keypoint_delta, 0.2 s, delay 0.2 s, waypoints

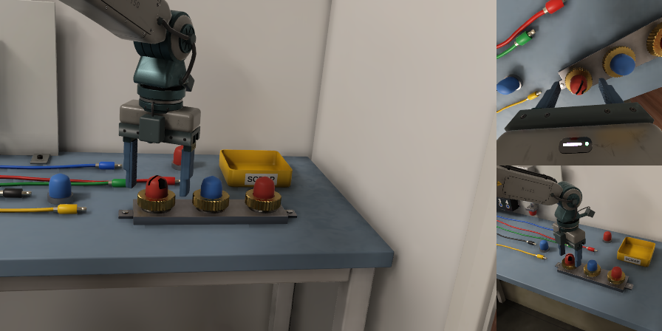R -112 321 814, 0 100 0, 98 0 -20, 75. Camera 375, 3 33 95, 100 -9 0

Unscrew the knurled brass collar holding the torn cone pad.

R500515501500499499501499503
